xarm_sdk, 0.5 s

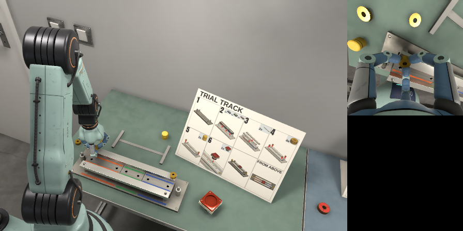R 323 112 55, 0 0 -100, -6 -100 0, 18, tips 0 -18 132, 15 8 132, -13 10 132. Base. Camera -270 -376 1011, 67 20 -71, 34 -94 6
arm.set_servo_cartesian([323.1, 112.3, 54.9, 180.0, 0.1, -3.2])
arm.set_gripper_position(108)
arm.move_thumb(0.0, -18.4, 132.1)
arm.move_index(14.6, 8.3, 131.8)
arm.move_middle(-12.6, 9.8, 131.7)
base.move(0.0, 0.0, 0.0)

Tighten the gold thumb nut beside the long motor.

arm.set_servo_cartesian([324.0, 113.2, 54.9, 180.2, 0.3, -6.5])
arm.set_gripper_position(22)
arm.move_thumb(0.0, -6.2, 124.1)
arm.move_index(-1.6, 1.5, 119.7)
arm.move_middle(-1.7, -7.0, 118.7)
base.move(0.0, 0.1, 0.0)
